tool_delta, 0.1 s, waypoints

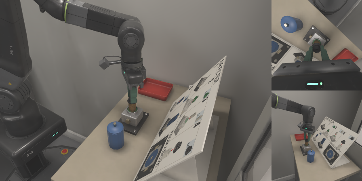R -11 440 554, 0 100 0, -28 0 96, 24. Camera 1443, 0 60 80, 100 0 0

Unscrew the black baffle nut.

R500500500500500441476
